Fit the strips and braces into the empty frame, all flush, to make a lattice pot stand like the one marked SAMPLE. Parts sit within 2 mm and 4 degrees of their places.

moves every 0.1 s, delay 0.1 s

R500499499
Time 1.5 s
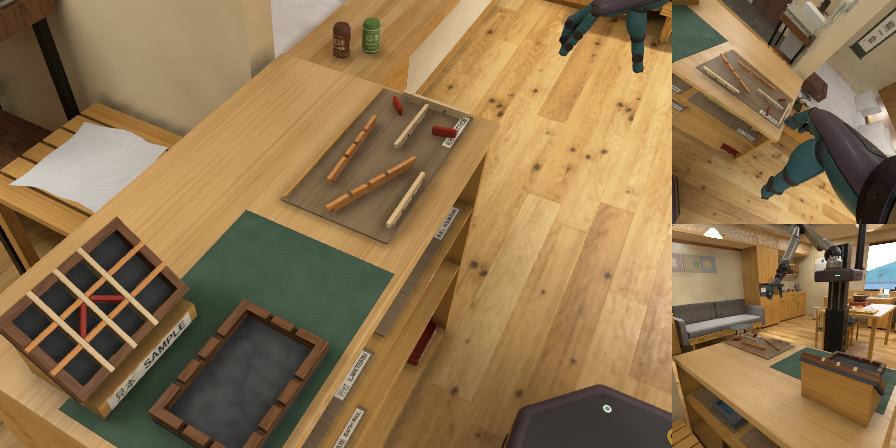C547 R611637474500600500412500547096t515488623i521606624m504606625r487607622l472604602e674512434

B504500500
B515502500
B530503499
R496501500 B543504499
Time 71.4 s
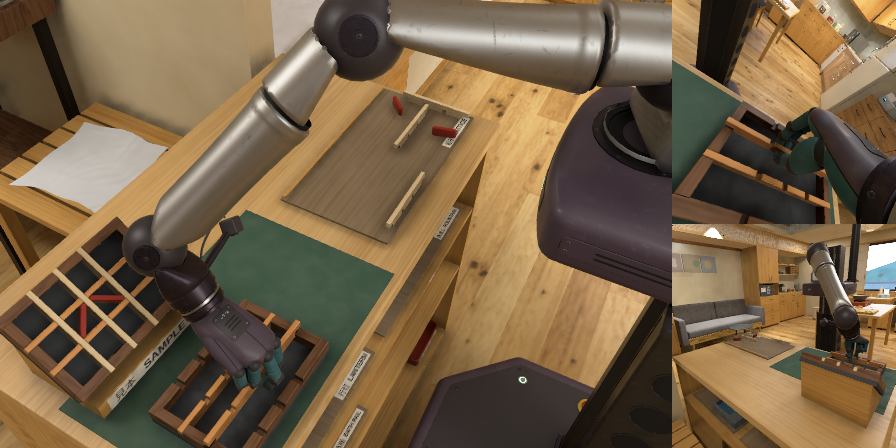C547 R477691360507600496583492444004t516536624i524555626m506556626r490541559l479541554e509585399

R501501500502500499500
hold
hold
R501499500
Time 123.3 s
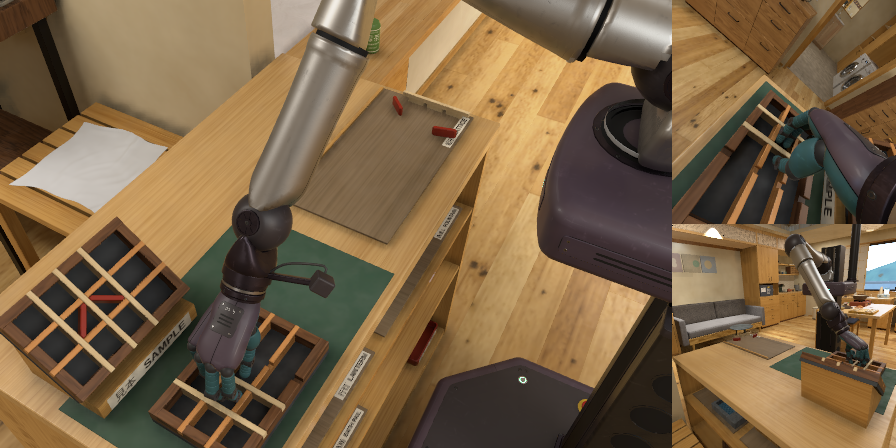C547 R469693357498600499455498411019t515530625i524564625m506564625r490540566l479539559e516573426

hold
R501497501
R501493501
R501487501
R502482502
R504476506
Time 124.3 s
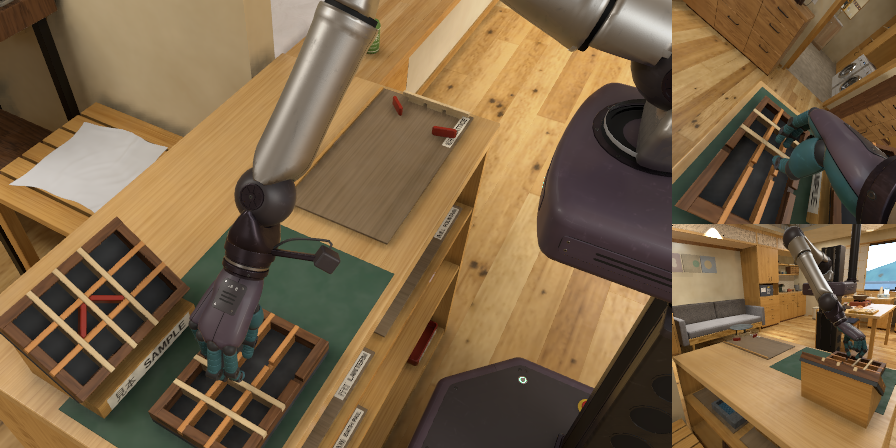C547 R472683363498600500454499411019t515530625i524564625m506564625r490540566l479539559e522562432

R529496557
R531499560
R532499561500501500500
R532499561
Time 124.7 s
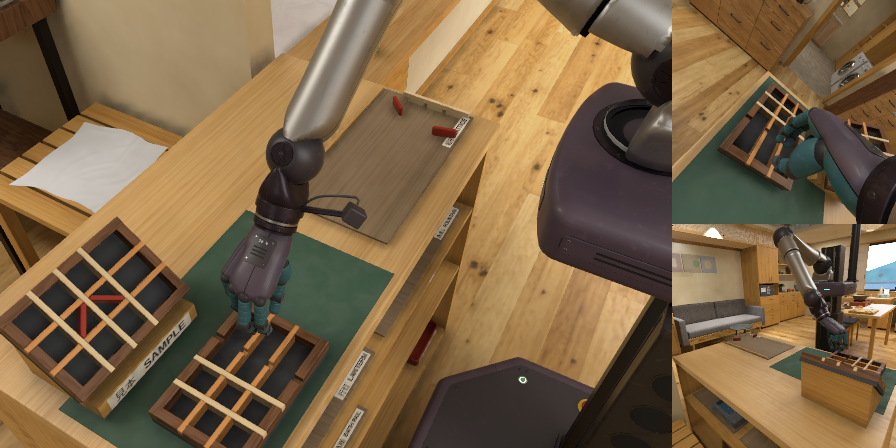C547 R481681381498600500454499411019t515530625i524564625m506564625r490540566l479539559e533561448

R532499561i500501500m500501500
R532499561500501499500
R531499562
R531499562
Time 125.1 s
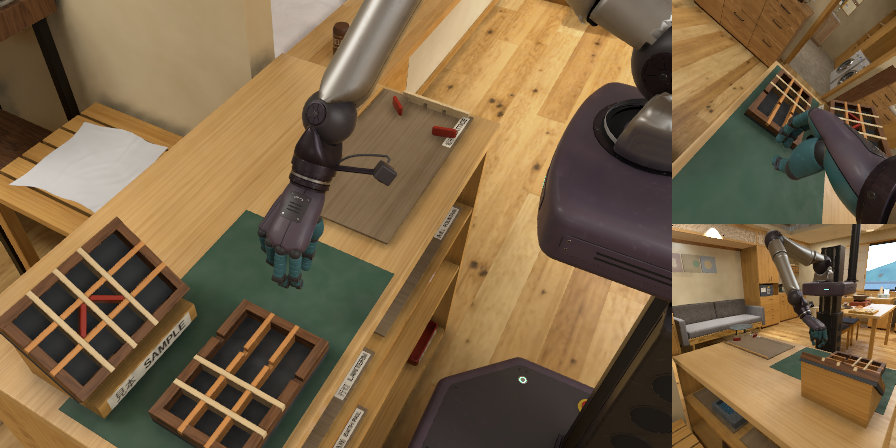C547 R492681401498600500453499412020t515530625i524564625m506565625r490540566l479539559e548560461

R531500563
R532501562500501500500
R532502562
R533501562
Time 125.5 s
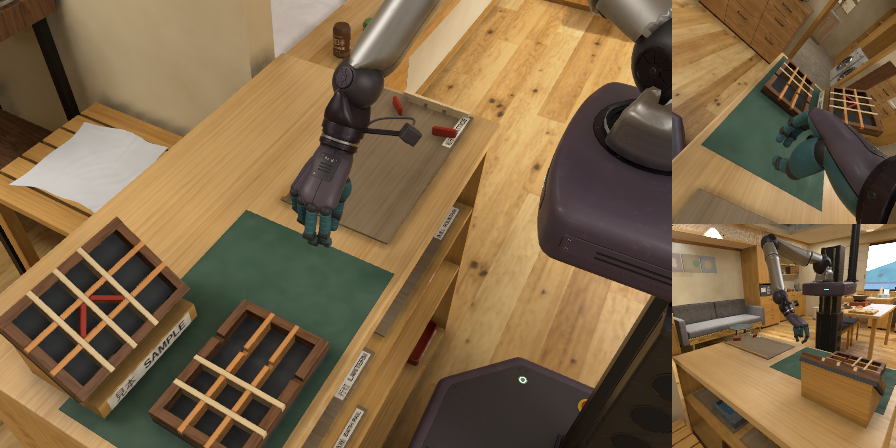C547 R502681422498600500452499412020t515530625i524565625m506565625r490540566l479539559e565561470

R533500562501501499500e540497513
R533499561
R531499560
R531498559
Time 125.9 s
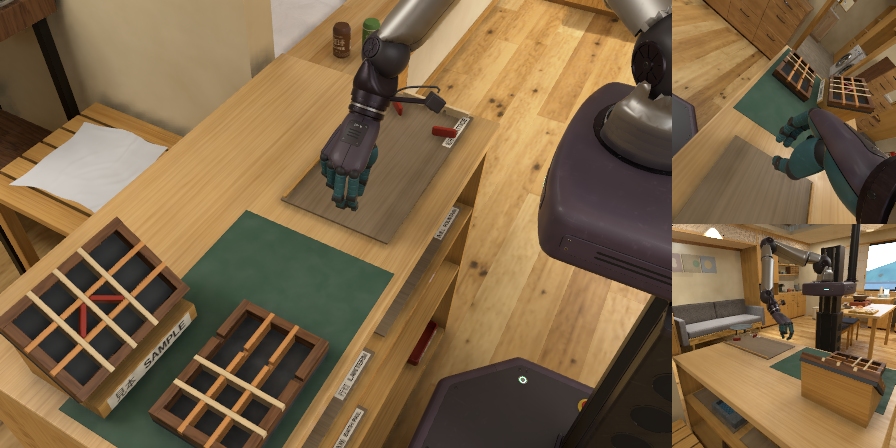C547 R513681442498600500451500413020t515530625i524565625m506565625r490540566l479539559e579560474

R531498559500501500500
R531499560
R532500561
R531500562
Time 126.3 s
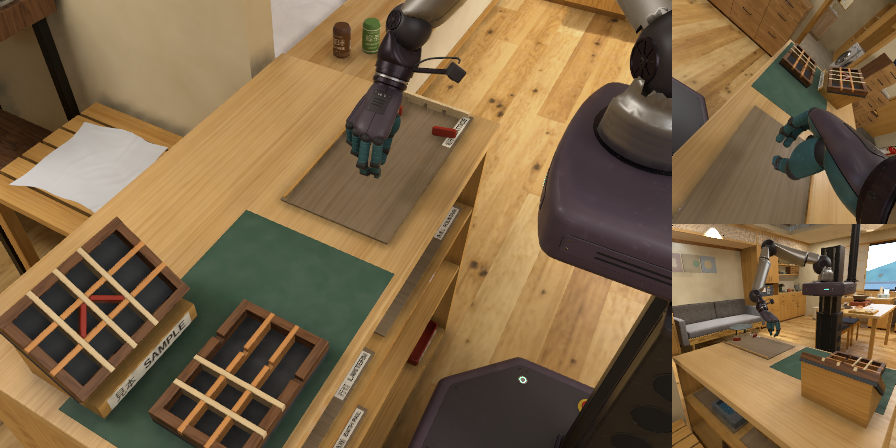C547 R524681462498600500450499413020t515530625i524565625m506565625r490540566l479539559e590562476

R531500562500501499500e517508504
R531499560
R532499558
R532501557
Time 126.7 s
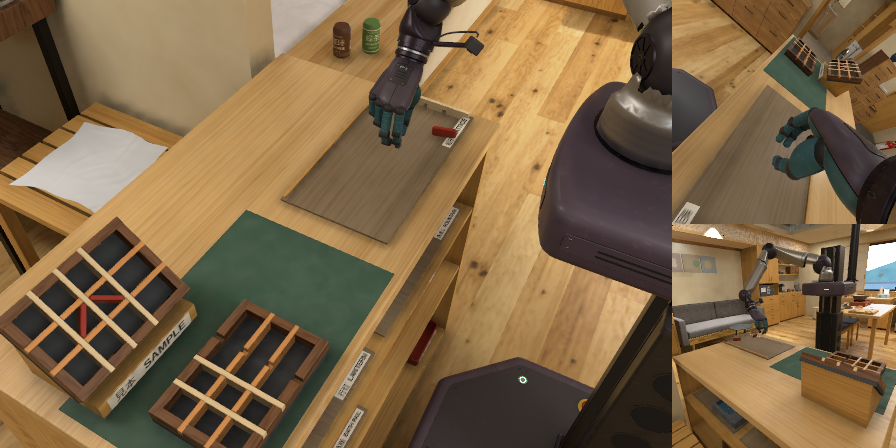C547 R534681483499600500450499414020t515530625i524565625m506565625r490540566l479539559e596565478

R533503557501501499500
R531506558
R530508557
R527509553
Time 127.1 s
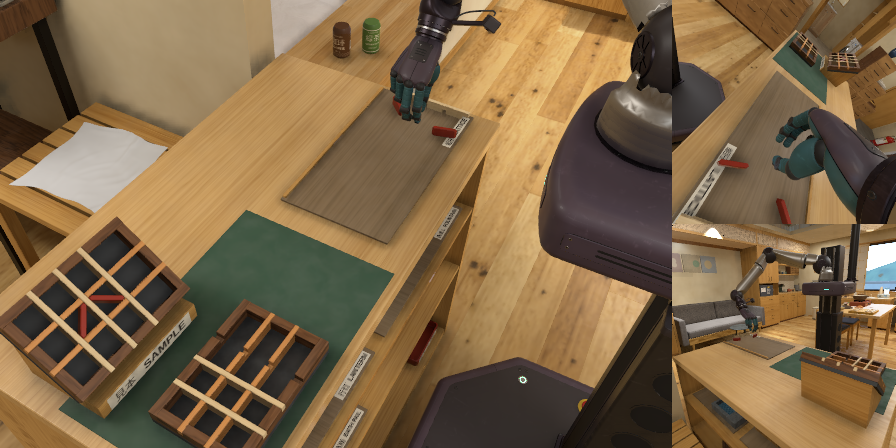C547 R545682502499600500449500414020t515530625i524565625m506565625r490540566l479539559e598573479

R525509548501501500500
R521511539
R517512530
R511513520
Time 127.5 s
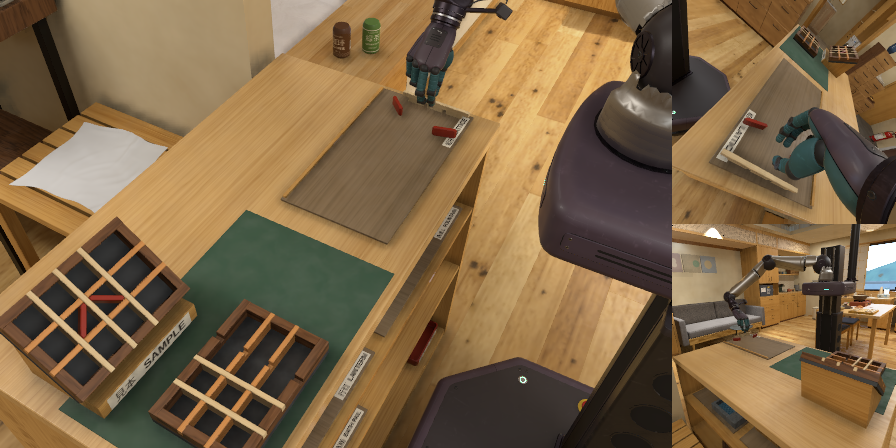C547 R553686518499600500448500415020t515530625i524565625m506565625r490540566l479539559e597584481

R507512512
hold
hold
hold
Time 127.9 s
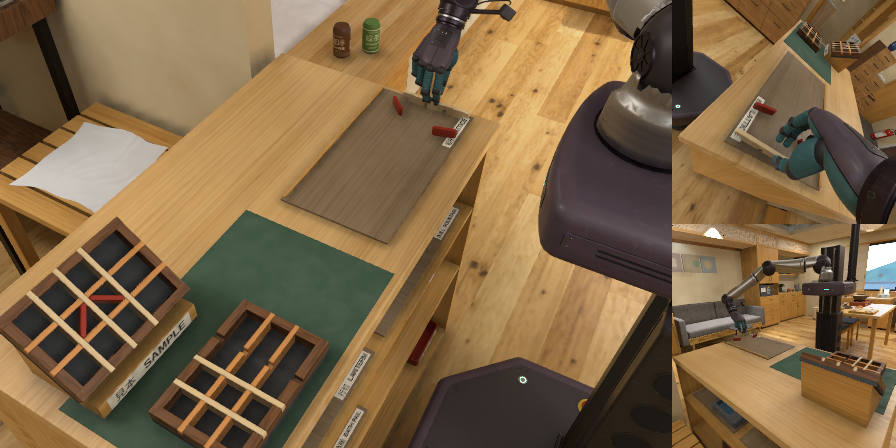C547 R555690522499600501448500415020t515530625i524565625m506565625r490540566l479539559e596590481

hold
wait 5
R499499498
hold
hold
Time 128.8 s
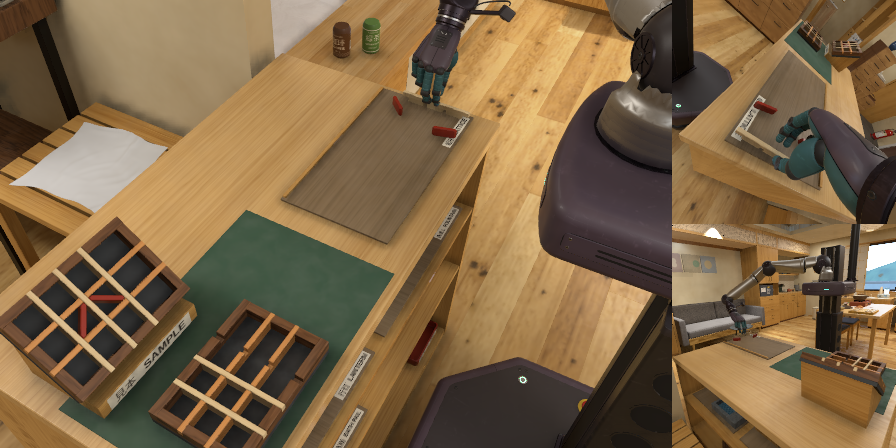C547 R555690522499600501448500415020t515530625i524565625m506565625r490540566l479539559e596589481

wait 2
R501501499
R501503499
R501507499499500500500
R501509499i500499500m500499500
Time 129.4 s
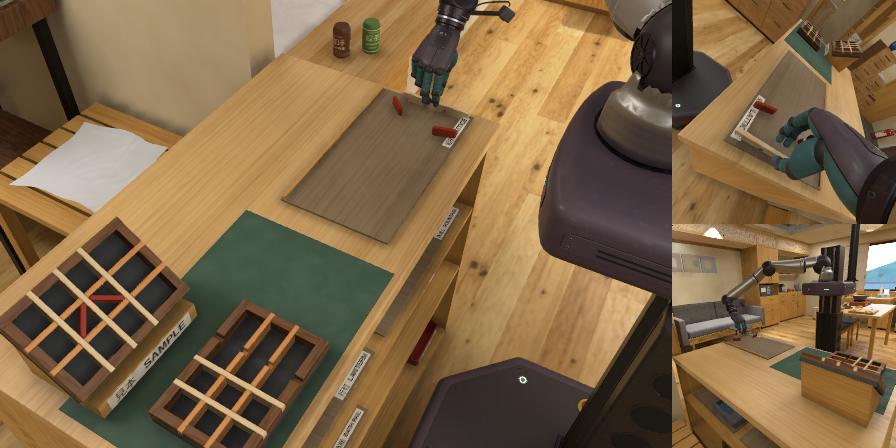C547 R555690522499600501448500415020t515530625i524565625m506565625r490540566l479539559e595591481

R501511499
R501511499t500502500
R501508500t500501500i500499500m500499500
R501506500
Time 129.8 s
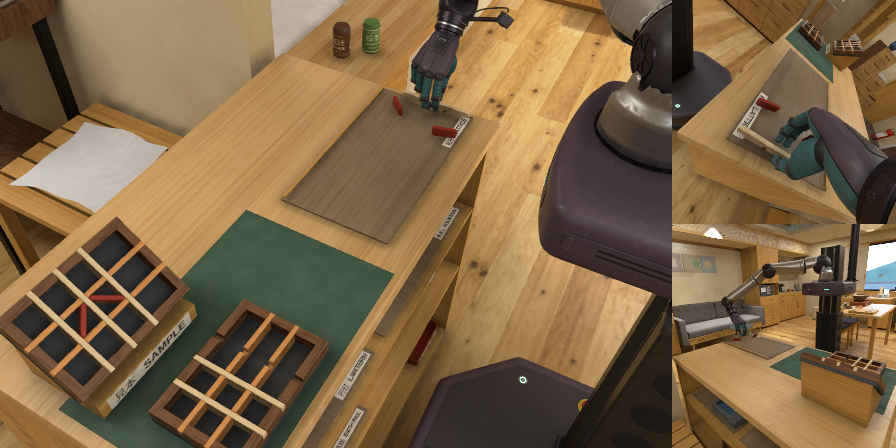C547 R555694522499600500448500415018t515530625i524564625m506564625r490540566l479539559e594595480

hold
R501501499
hold
Rt500501500m500499500
Rt501506499i500498500m500497499r500500499l500501499
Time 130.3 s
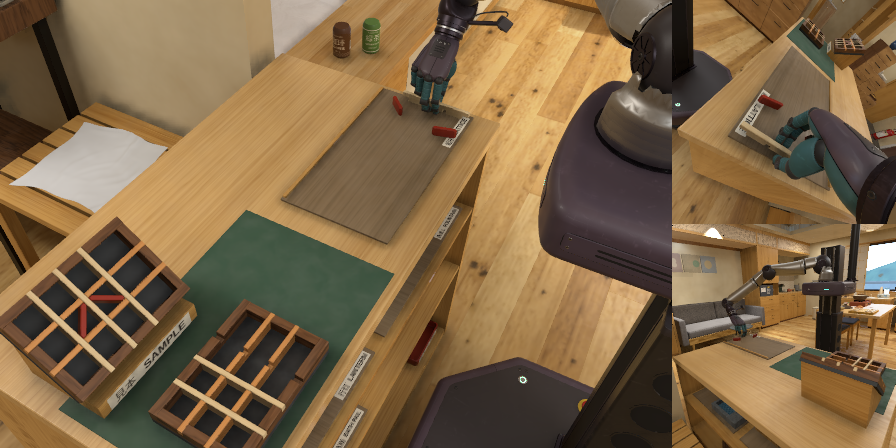C547 R555696522499600500448500415017t515531625i524563625m506563625r490540566l479539559e594596480

R501500499t500502500i500497500m500497500r499500500l500501500
Rt500504499m500498499r500500499
Rt500503500i500496500m500496500r500500501l500500501
Rt500503500i500495500m500495500
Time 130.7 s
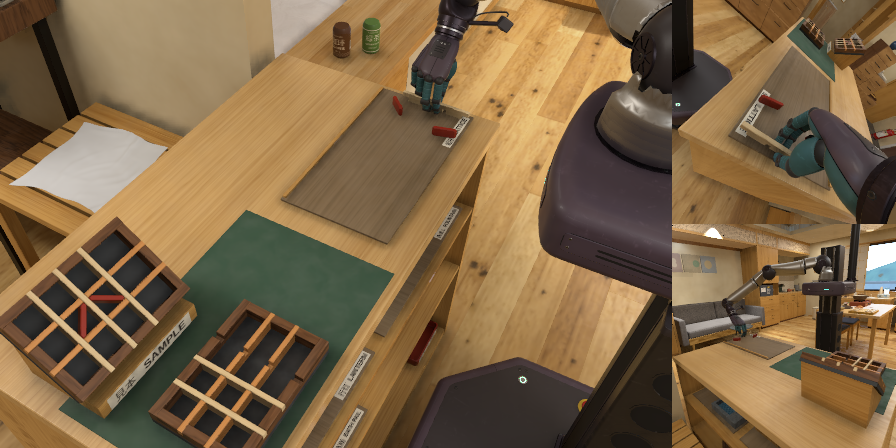C547 R556696522499600500448500415009t515535624i524560625m506560625r490540566l478540559e594596480

Rt500503501i500495500
Rt500504500i500494500m500495500
R500500498t500502499i499499499m500499499r500500499
Rt500505497i499497498m500498498r500500497l501500498
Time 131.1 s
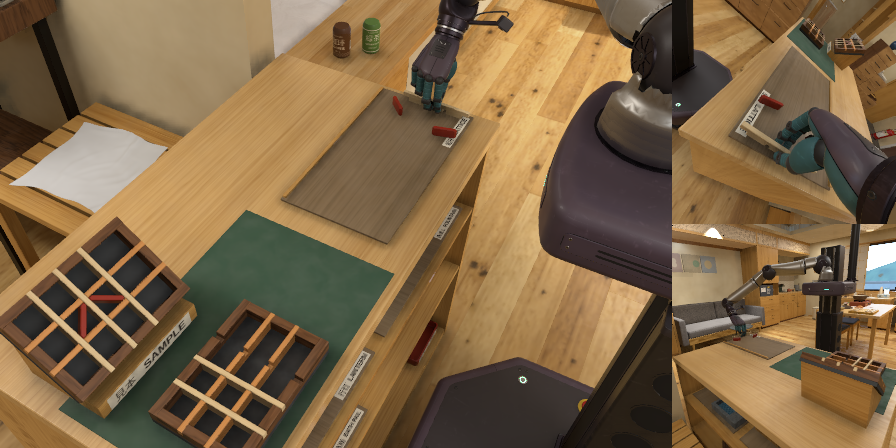C547 R556695522499600500448500415005t515536625i524556626m507556626r490540566l478539560e594596480

Rt500506498
Rt501507498m500497499r500500497l501500497
Rr500500497
Rr500500497l500500498
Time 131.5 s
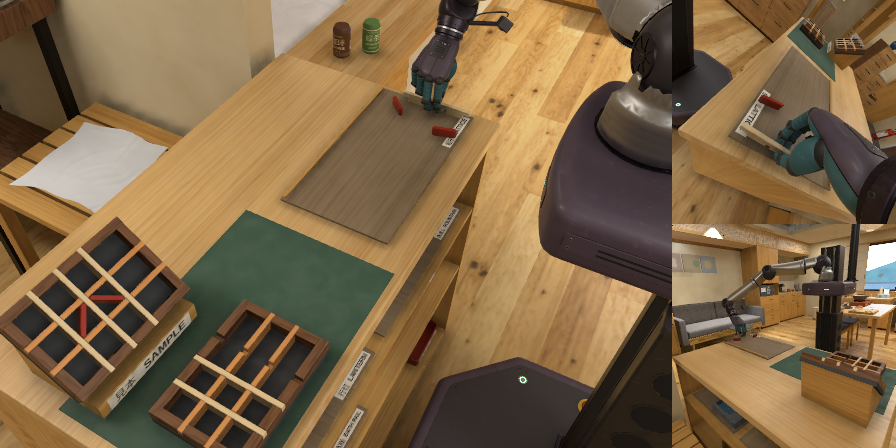C547 R556696522500600500448500415005t515536624i524556625m507556625r490540563l479539557e594596480

hold
Rr500501498l500501498
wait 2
R500499499r499501499l500500499
hold
R501498499
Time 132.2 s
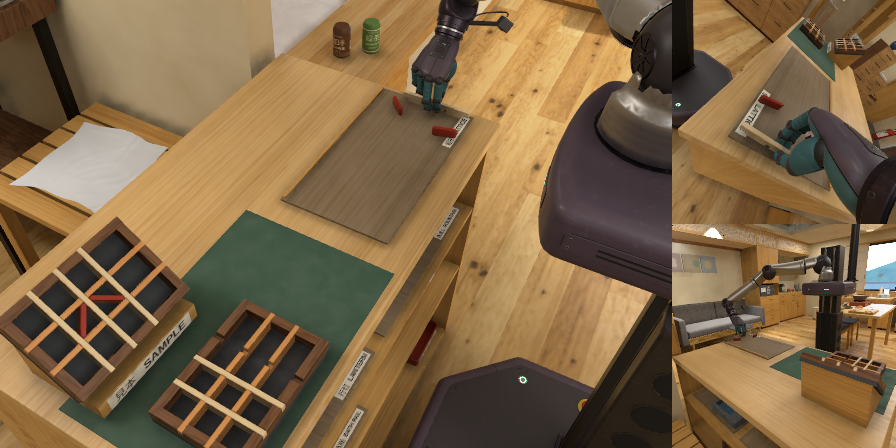C547 R556696522499600500448500415005t515536624i524556625m507556625r490541559l478540554e594596480

hold
R501497499
hold
R500497499
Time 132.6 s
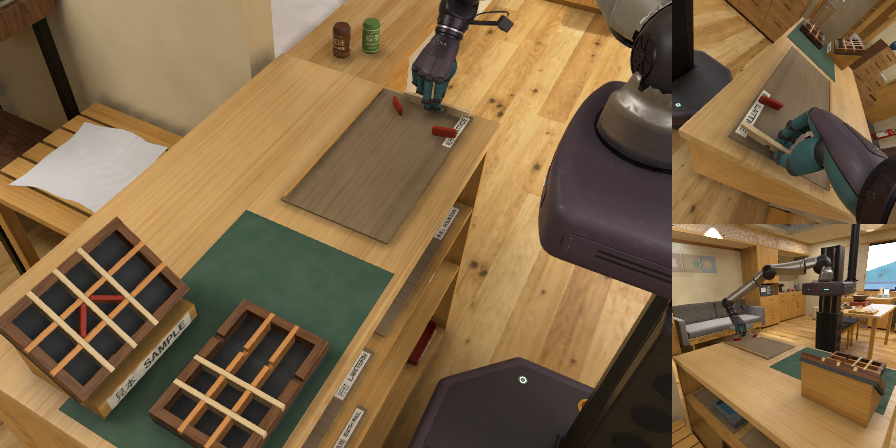C547 R556695522499600500448500415005t515537624i524556625m507556625r490541559l478540554e594595480

R500497499
R500497499
hold
R501498499
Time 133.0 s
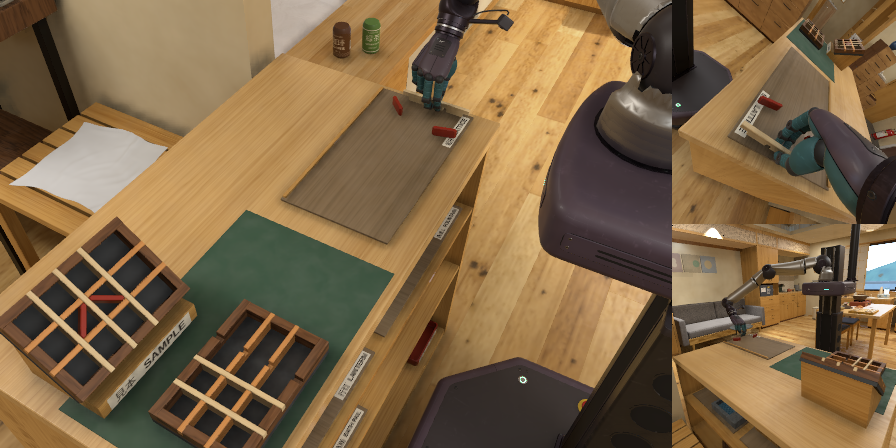C547 R556695522499600500448500415005t515537624i524556625m507556625r490541559l478540554e594595480

hold
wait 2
R500495498
R500490498
R500482497
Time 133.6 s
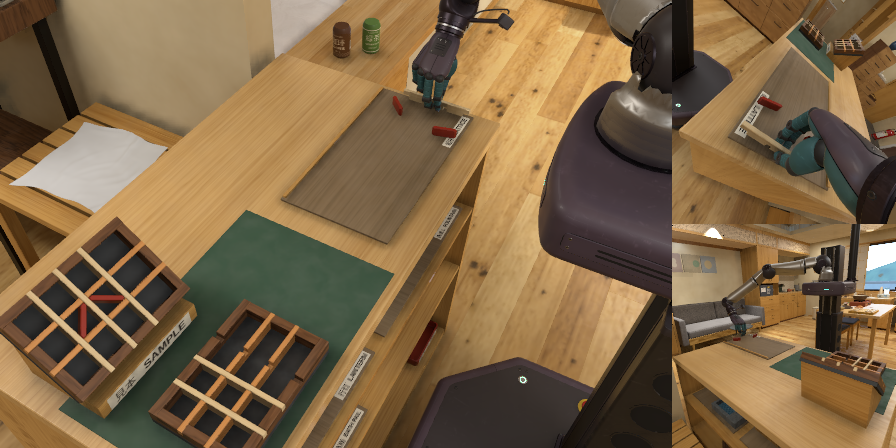C547 R556693522499600500448500415005t515537624i524556625m507556625r490541559l478540554e595593480

R499477494
R494475484
R487479472
R479486459500499500500
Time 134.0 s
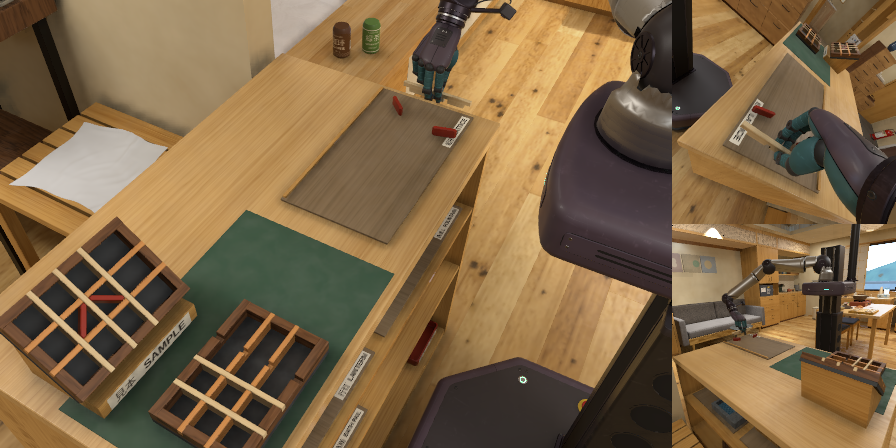C547 R554686518499600500448500415005t515537624i524556625m507556625r490541559l478540554e597584481

R475493450
R473497445
R473499444
R473498444
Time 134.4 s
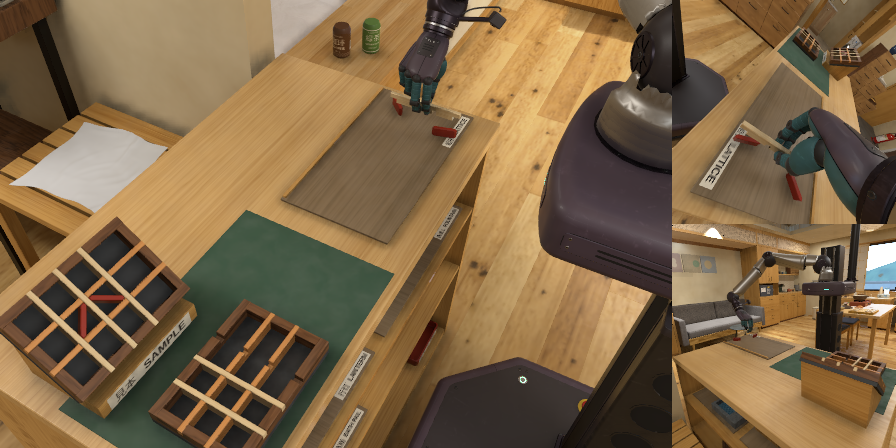C547 R545685502500600500449500414005t515537624i524556625m507556625r490541559l478540554e597573479

R473497444
R472498443
R472500443
R471501443
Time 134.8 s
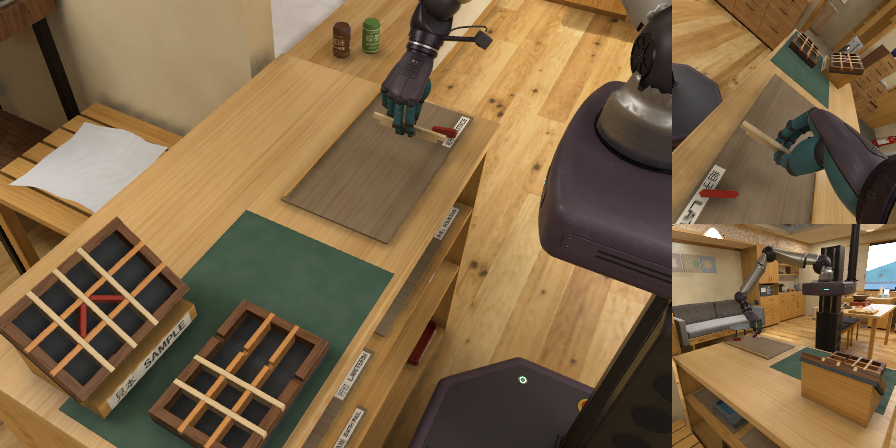C547 R535685484500600500449500414005t515537624i524556625m507556625r490541559l478540554e594567478

R472501443
R472500443
R473499444
R473499443
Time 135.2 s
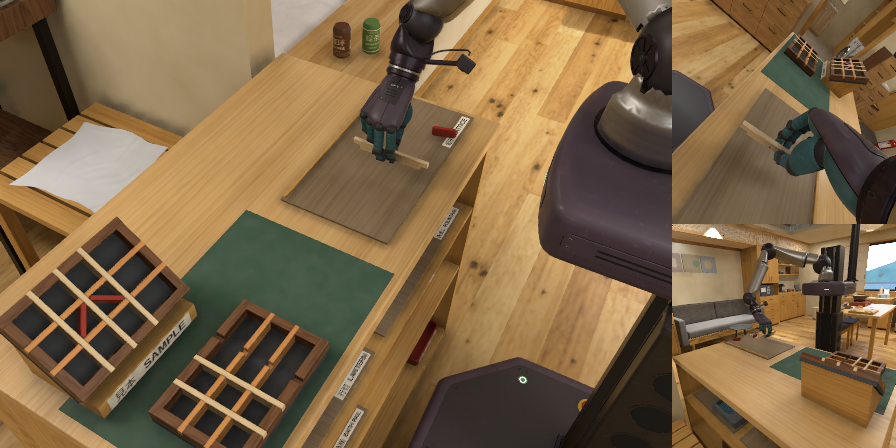C547 R525685465500600500449500414005t515537624i524556625m507556625r490541559l478540554e588564477

R473499443
R473499443
R473498444
R474499444
